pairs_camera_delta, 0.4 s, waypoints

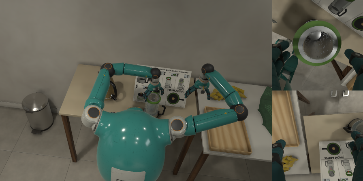R 399 39 1572, -8 69 72, -99 -13 2, 126, tips 0 -75 146, 12 74 147, -12 74 147. L 125 41 1709, 1 64 77, 93 -28 22, 111, tips 0 64 145, 12 -63 146, -12 -64 146. Base. Camera 1469, 7 -69 -72

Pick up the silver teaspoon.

R: position x=+0 y=+0 z=+0 | L: position x=+4 y=-32 z=-36 thumb thumb_x=+0 thumb_y=+0 thumb_z=+0 index index_x=+0 index_y=-1 index_z=+0 middle middle_x=+0 middle_y=+1 middle_z=+0 | base forward=+0 left=+0 turn_left=+0.0
